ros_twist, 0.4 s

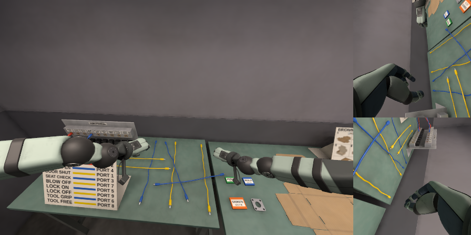R 581 -190 1041, 63 -20 -75, 40 91 9, 0, tips 12 35 104, 14 43 105, 5 37 60, -8 34 53. L 464 192 1170, 42 21 -88, -70 69 -17, 17, tips 12 -19 104, 13 -60 105, 6 -37 62, -8 -34 56. Base. Camera 137 0 1598, 81 9 -57, 11 -99 -1

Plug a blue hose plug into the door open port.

right_twist: {linear: {x: 0.004, y: 0.013, z: 0.000}, angular: {x: -0.01, y: 0.01, z: 0.00}}
right_gripper: {position: 0.000}
right_thumb: {thumb_x: 0.000, thumb_y: 0.000, thumb_z: 0.000}
right_index: {index_x: 0.000, index_y: 0.000, index_z: 0.000}
right_middle: {middle_x: 0.000, middle_y: 0.000, middle_z: -0.010}
right_ring: {ring_x: 0.000, ring_y: 0.000, ring_z: -0.003}
left_twist: {linear: {x: 0.003, y: 0.014, z: -0.004}, angular: {x: -0.01, y: 0.01, z: 0.00}}
left_gripper: {position: 0.017}
left_thumb: {thumb_x: 0.000, thumb_y: 0.000, thumb_z: 0.000}
left_index: {index_x: 0.000, index_y: 0.000, index_z: 0.000}
left_middle: {middle_x: 0.000, middle_y: 0.000, middle_z: 0.000}
left_ring: {ring_x: 0.000, ring_y: 0.000, ring_z: 0.000}
cmd_vel: {linear: {x: 0.001, y: 0.002}, angular: {z: 0.003}}
